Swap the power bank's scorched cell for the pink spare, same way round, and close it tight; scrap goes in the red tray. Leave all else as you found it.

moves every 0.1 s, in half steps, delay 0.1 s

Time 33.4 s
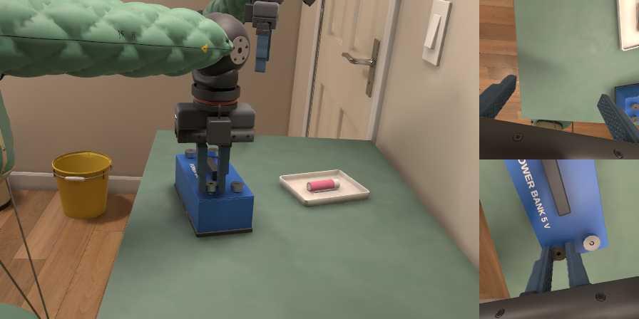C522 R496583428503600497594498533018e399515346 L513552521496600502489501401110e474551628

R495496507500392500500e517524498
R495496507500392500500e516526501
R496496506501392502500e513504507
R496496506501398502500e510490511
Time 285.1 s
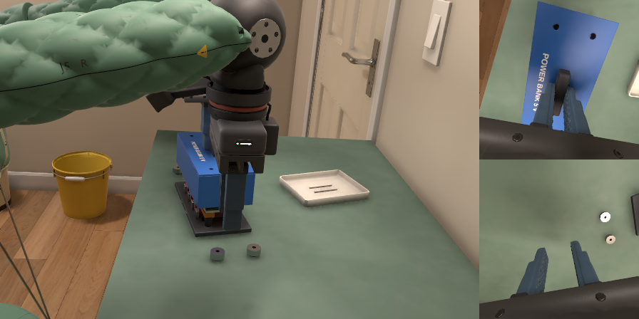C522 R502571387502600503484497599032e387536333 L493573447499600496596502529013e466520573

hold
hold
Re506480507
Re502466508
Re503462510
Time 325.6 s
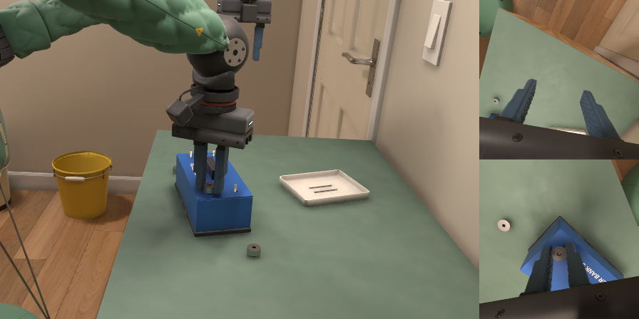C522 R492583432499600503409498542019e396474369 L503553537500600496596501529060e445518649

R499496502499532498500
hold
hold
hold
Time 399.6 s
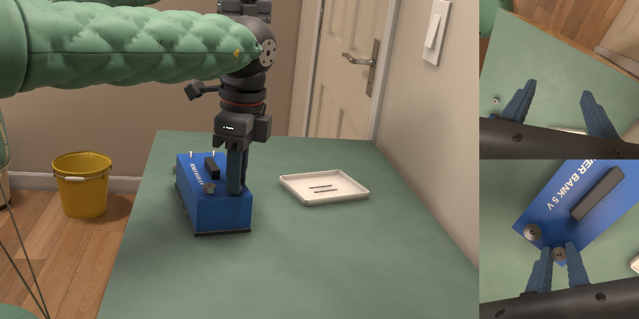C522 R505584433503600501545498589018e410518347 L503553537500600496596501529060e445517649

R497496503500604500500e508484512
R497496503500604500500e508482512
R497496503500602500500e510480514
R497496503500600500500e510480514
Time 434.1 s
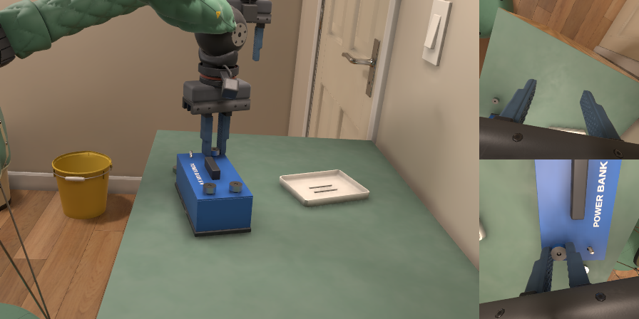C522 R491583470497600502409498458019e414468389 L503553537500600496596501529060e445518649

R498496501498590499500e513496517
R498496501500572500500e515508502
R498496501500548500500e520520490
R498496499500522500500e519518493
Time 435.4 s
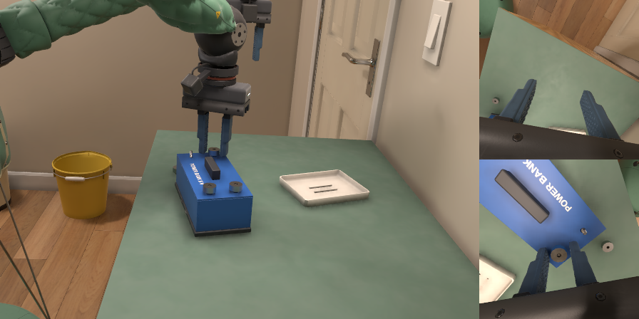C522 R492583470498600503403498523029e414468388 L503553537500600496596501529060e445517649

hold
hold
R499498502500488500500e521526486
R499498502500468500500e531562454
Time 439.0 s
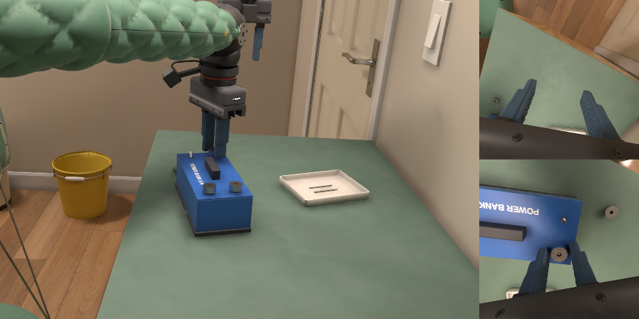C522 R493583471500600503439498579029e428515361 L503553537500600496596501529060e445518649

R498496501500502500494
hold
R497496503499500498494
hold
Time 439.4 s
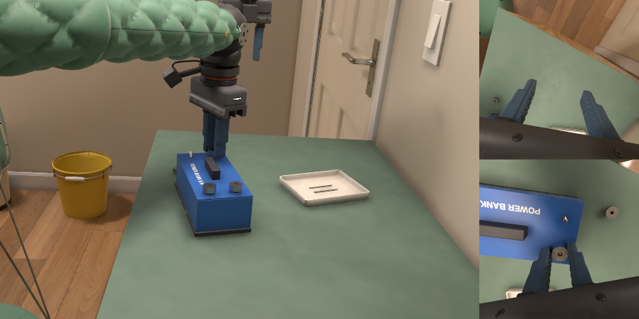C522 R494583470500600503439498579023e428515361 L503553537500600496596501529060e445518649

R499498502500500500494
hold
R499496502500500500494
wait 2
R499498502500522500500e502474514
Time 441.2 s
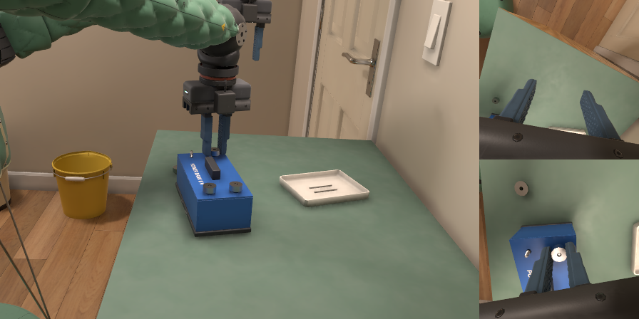C522 R495583467503600499597498525019e422497367 L503553537500600496596501529060e445517649

R496496499498606501500e503466528
R496496499498606501500
R496496499498608501500
R496496499498608501500
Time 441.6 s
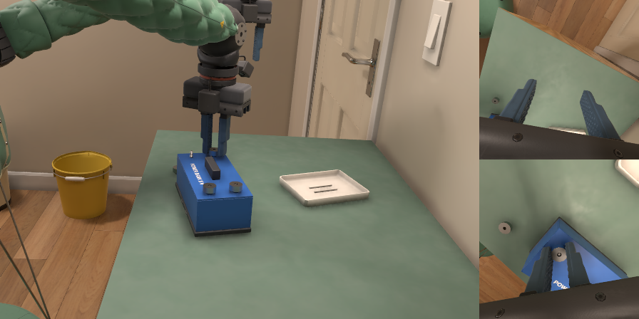C522 R494583466501600498590498457019e421491370 L503553537500600496596501529060e445517649

R496496499498606501500
R496496499498606501500
R496496499498606501500
R496496499501604502500
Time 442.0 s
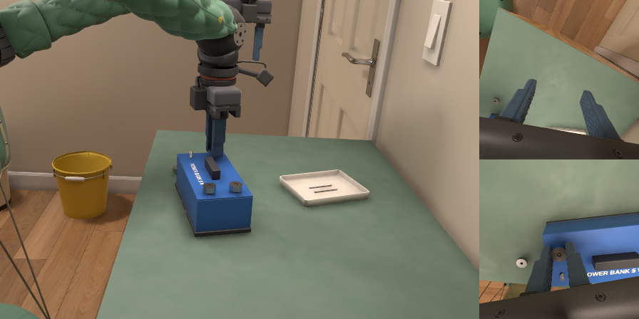C522 R492583466499600498531498405019e418480378 L503553537500600496596501529060e445517649

R496496501501606502500
R496496501498604501500
R496496501498600501500e503466551
R496496501498596501500e513496519
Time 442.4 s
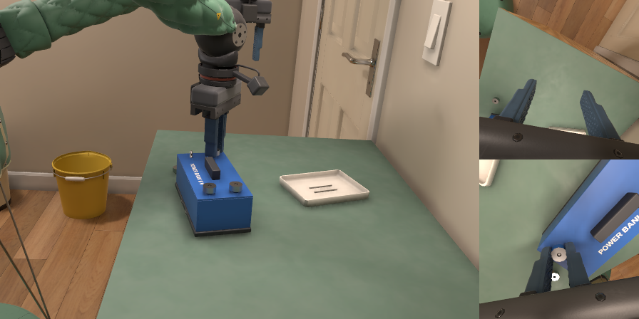C522 R491583468497600500447499415019e414468389 L503553537500600496596501529060e445517649

R496496501498598501500e516506506
R496496501500598500500e517504508
R496496501500598500500e514502513
R496496501500590500500e516506506
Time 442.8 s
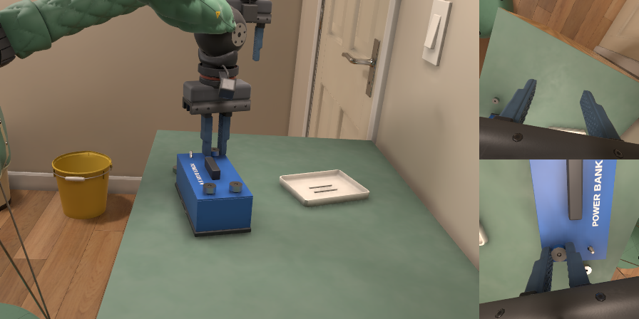C522 R491583469498600502407498464019e414467389 L503553537500600496596501529060e445517649

R496496501500576500500e521520492
R496496501500554500500e522528484
R496496501500528500500e520522490
hold
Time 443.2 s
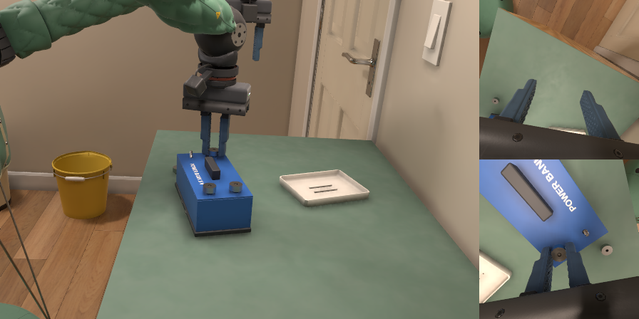C522 R492583470499600503402498519019e414469387 L503553537500600496596501529060e445517649

hold
hold
R499496502500498500514
R499496502500498500510e520518497
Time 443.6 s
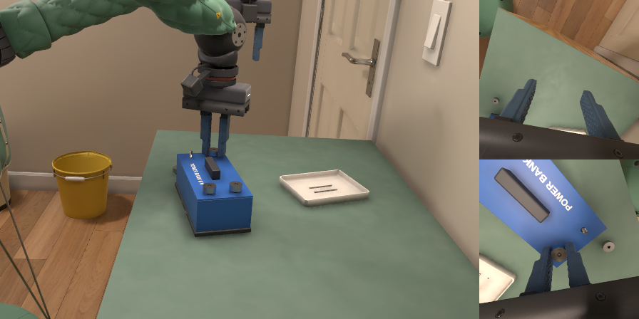C522 R492583470499600503403498523019e414470386 L503553537500600496596501529060e445517649

Re520524490
hold
hold
Re520516497
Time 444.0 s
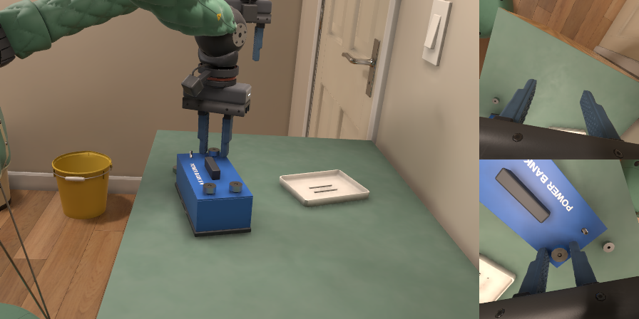C522 R492583470499600503403498522029e415472384 L503553537500600496596501529060e445517649

R497496503500494500500e524534483
R498498501500474500500e531558462
R498498501500448500500e533564460
R498498501500420500500e529558469
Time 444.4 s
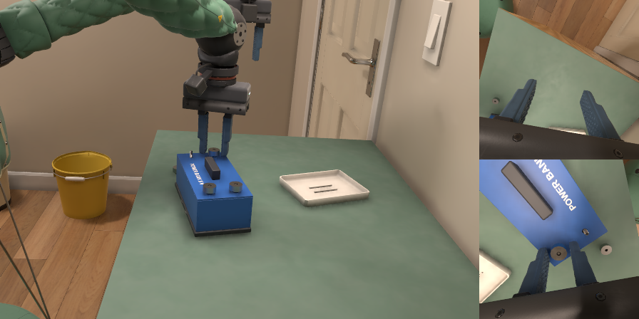C522 R492583470498600503400498509029e417478379 L503553537500600496596501529060e445517649

R497496503500402500500e527550476
R497496503500394500500e527550478
R497496503500392500500e526546481
R498498501500394500500e523544485
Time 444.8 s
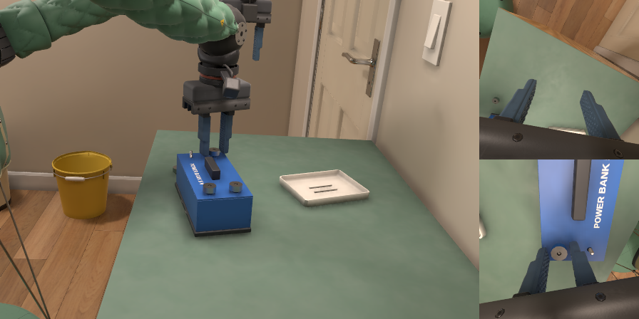C522 R491583469497600501420498440029e420489372 L503553537500600496596501529060e445517649

R498498501500396500500e522542488
R499498502500392500500e522540490
R499496502500396500500e519526495
R499496502500400500500e516518500
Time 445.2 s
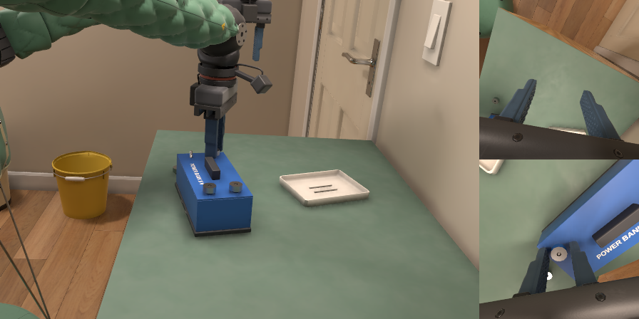C522 R491583467497600498497498400029e423498367 L503553537500600496596501529060e445517649

R499496502499402498500e516522498
R498496501500400500500e517530495
R498496501500396500500e519534495
R498498501500396500500e519532495
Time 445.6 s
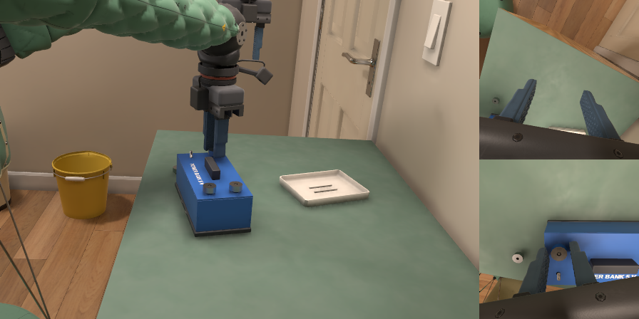C522 R493583466499600497566498425029e424503364 L503553537500600496596501529060e445517649

R497498503500392500500e520532497
R497496503499394498500e518530497
R496498501499394498500e516530498
R498498501500394500500e516528498
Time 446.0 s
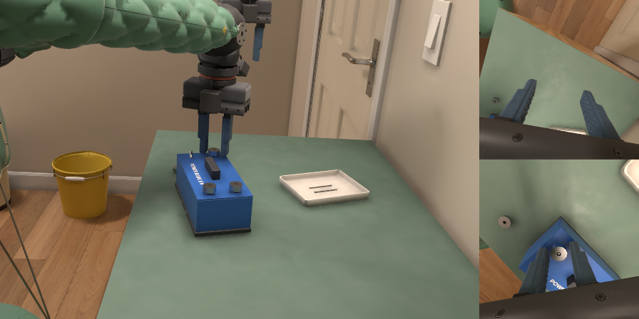C522 R494583466502600498600498496029e426509362 L503553537500600496596501529060e445517649

R499498502500394500500e516528500
R499496502500392500500e516526500
R497498503500392500500e516526500
R497496503500392500500e516524500
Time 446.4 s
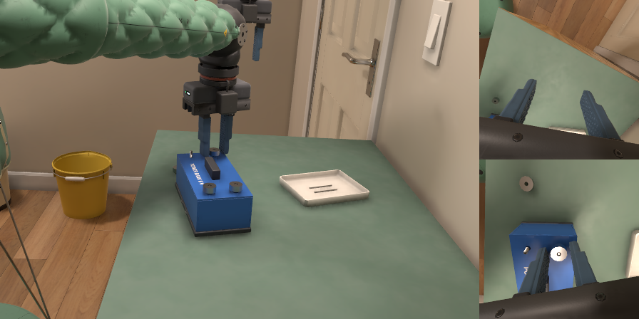C522 R495583468503600500573498569029e427514361 L503553537500600496596501529060e445517649

R496498501500394500500e515524502
R498496501499392498500e515522502
R499496502499394498500e515524502
R497496503500398500500e510504508
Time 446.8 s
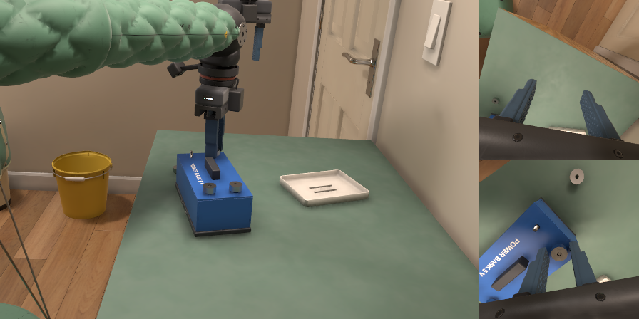C522 R495583470503600502502498600029e429519360 L503553537500600496596501529060e445517649

R497498503500400500500e505488511
R499496502500416500500e502472514
R496496501500438500500e500464516
R496496501500466500500e501474512
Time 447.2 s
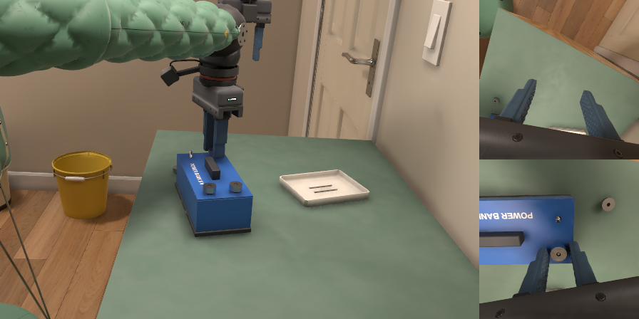C522 R494583471501600503447498585029e428515361 L503553537500600496596501529060e445518649

R498496501500488500500e506492509
hold
R498498501500500500471
hold
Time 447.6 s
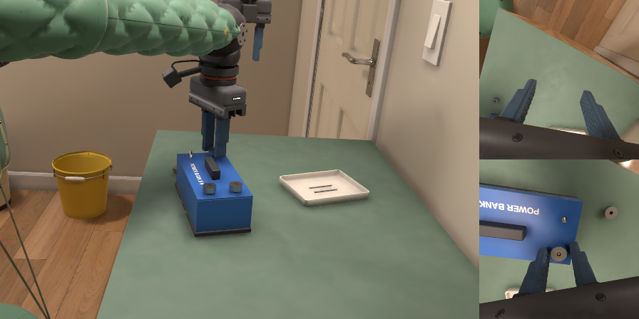C522 R493583470500600503438498579029e427512362 L503553537500600496596501529060e445517649

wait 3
R499496502
hold
hold
R499496502500522500500
R499496502500546500500
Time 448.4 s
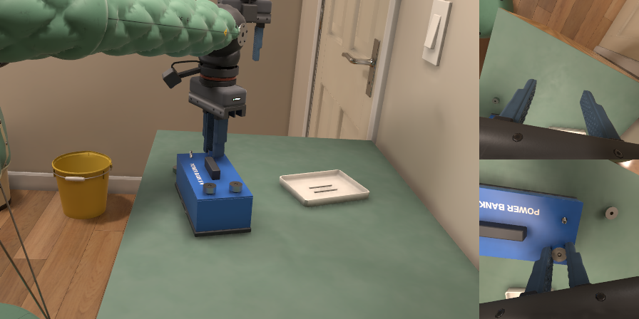C522 R493583470500600503438498579018e427512362 L503553537500600496596501529060e445517649

R499496502500572500500
R499496502500592500500e506484513
R499496502500600500500e506482513
R501496502500600500500e504480515
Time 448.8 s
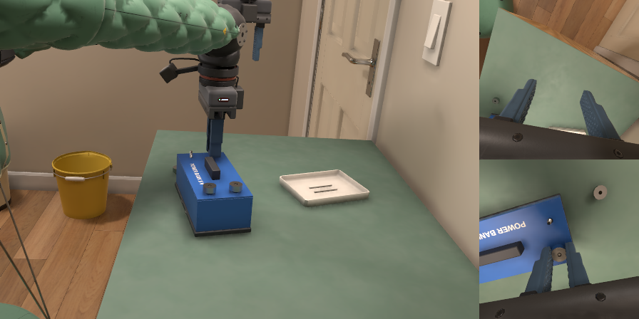C522 R494583470502600502494498600018e425507363 L503553537500600496596501529060e445517649

R501496502500600500500e503478518
R500496500500602500500e503476518
R500496500498604501500e503472518
R500496500498602501500e503472520
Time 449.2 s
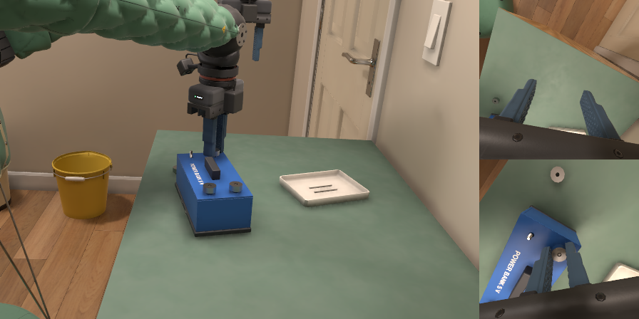C522 R495583468503600501557498582018e424503365 L503553537500600496596501529060e445517649

R500496500498602499500e502470522
R500496500498598499500
R500496500500582500500
R498496501500558500500
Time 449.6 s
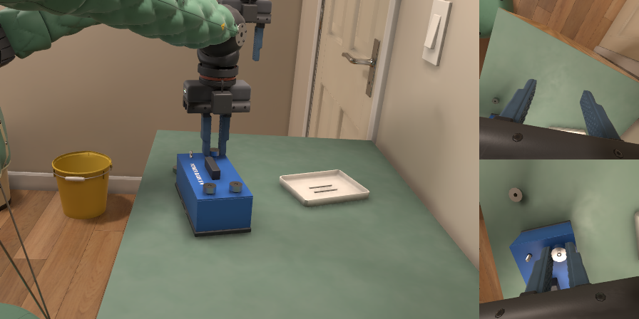C522 R495583467502600498598498521018e422496368 L503553537500600496596501529060e445517649

R498496501498532501500
R498496501498512501500
hold
hold
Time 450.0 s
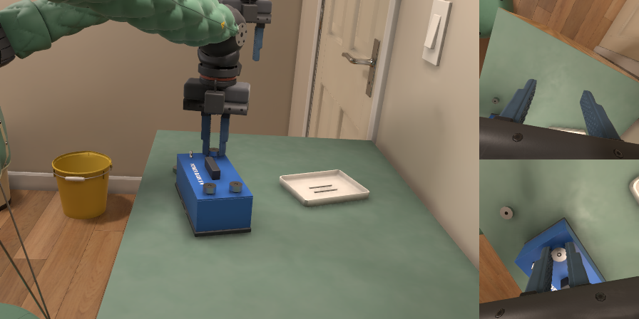C522 R494584467501600498600498493018e422493370 L503553537500600496596501529060e445517649

R498496501499514498500
R498496501499528498500
R498496499500534500500
R498494499500536500500
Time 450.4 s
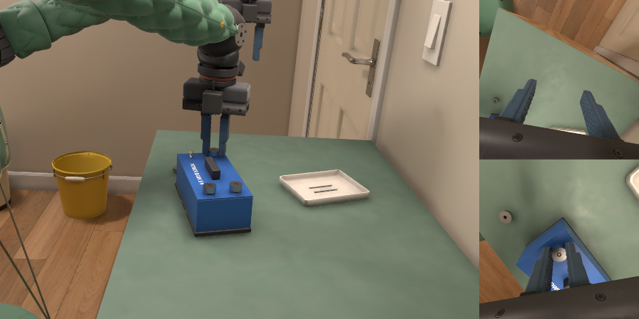C522 R494584466502600498599498483018e421492370 L503553537500600496596501529060e445517649

R498494499498536501500
R498494501498532501500
R498494501500522500500e511500509
Re512506505
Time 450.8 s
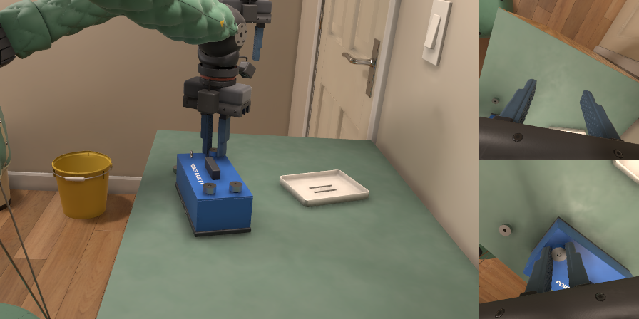C522 R494584466501600497591498459018e420489372 L503553537500600496596501529060e445517649

hold
hold
R498496501498514501500
R498496501498528501500
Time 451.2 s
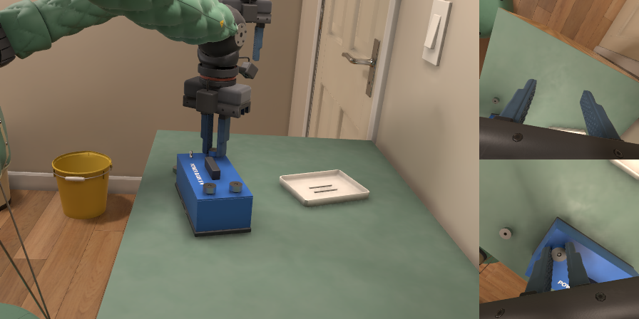C522 R493584466501600498590498456018e420489372 L503553537500600496596501529060e445517649

R498496501498536501500
R498496499499538498500
R498496499499536498500
R498496499500534500500
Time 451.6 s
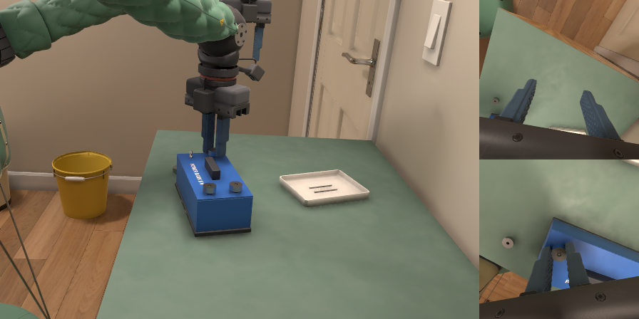C522 R493584466500600497577498437018e419486374 L503553537500600496596501529060e445517649

R498496501498522501500
R498496501498510501500
hold
hold
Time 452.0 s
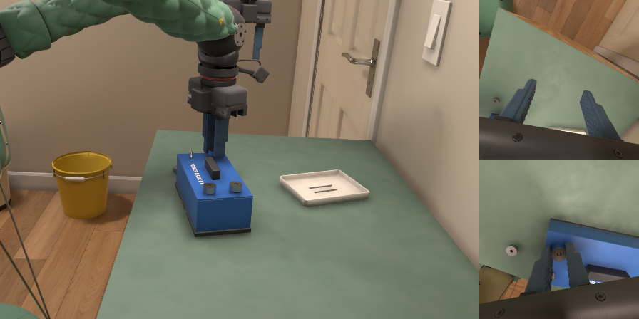C522 R493584466499600497567498426019e419484375 L503553537500600496596501529060e445517649

R498496501500516500500e517518495
R498494501500530500500e520528490
R498496501500536500500e516516500
R496496501500536500500e511498511
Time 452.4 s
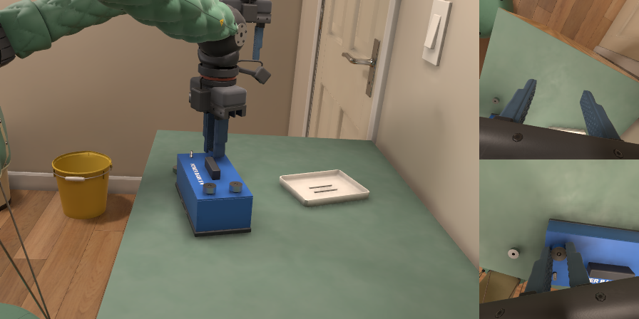C522 R492583466499600497559498419019e420487373 L503553537500600496596501529060e445517649

R497494503499538498500e509490516
R499494502499534498500
R499494502500522500500
hold
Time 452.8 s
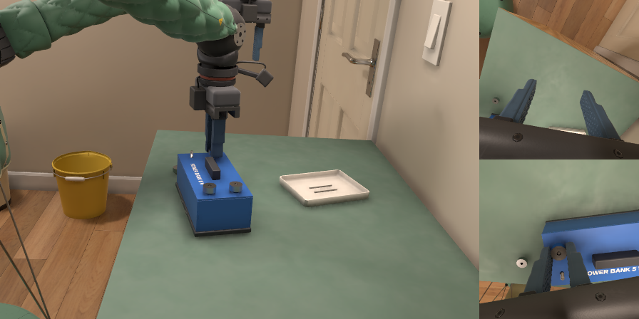C522 R492583466499600498536498407020e419485374 L503553537500600496596501529060e445517649

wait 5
R497494503
hold
hold
R497494503500514500500e516516500
R497492503500528500500e519526493
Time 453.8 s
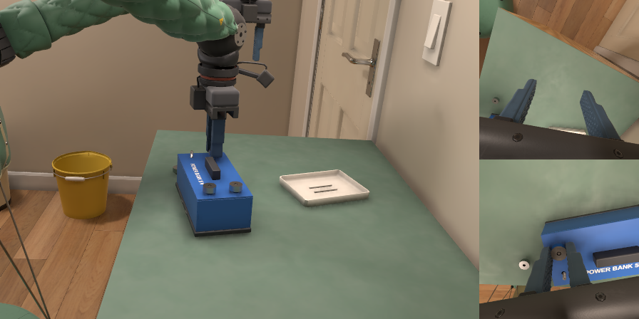C522 R492583466498600498533498406020e419484375 L503553537500600496596501529060e445517649

R497494503500534500500e516516500
R497494503500536500500e513500511
R499494502500536500500
R499494502500532500500
